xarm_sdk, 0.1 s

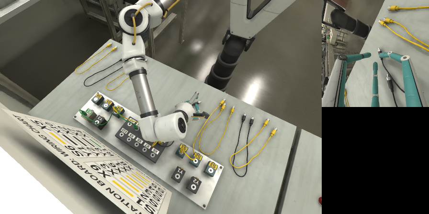R 393 -76 48, -77 7 -64, 63 -9 -77, 28, tips 0 -22 200, 17 10 199, -17 10 199. Base. Camera 772 -46 688, -40 -22 -89, -45 89 -2
arm.set_servo_cartesian([392.6, -75.7, 47.6, -129.6, 1.7, 83.5])
arm.set_gripper_position(138)
arm.move_thumb(0.0, -22.1, 199.6)
arm.move_index(17.1, 10.1, 199.5)
arm.move_middle(-17.1, 9.9, 199.4)
base.move(0.0, 0.0, 0.0)

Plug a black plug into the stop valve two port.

arm.set_servo_cartesian([393.6, -76.0, 41.2, -127.9, 0.3, 87.0])
arm.set_gripper_position(137)
arm.move_index(17.2, 10.1, 199.4)
arm.move_middle(-17.1, 9.8, 199.5)
base.move(0.1, 0.0, 0.0)
